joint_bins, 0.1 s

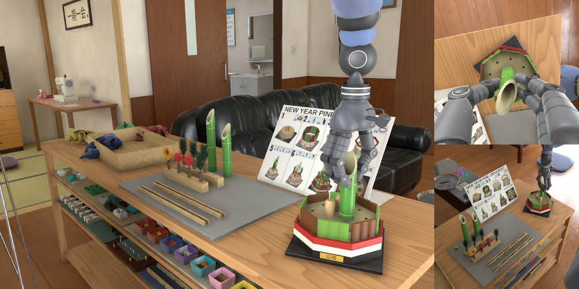R joints 92 59 -124 85 -58 4 -46, 736 -599 184, -1 1 -100, -96 30 1, 23, tips 0 -22 177, 15 23 178, -15 23 178. Torso joints 932. Camera -20 -967 476, 66 71 -25, 73 -69 -4

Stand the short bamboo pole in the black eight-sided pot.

128 128 128 128 128 128 128 40 128 123 129 128 132 129 128 133 129 128
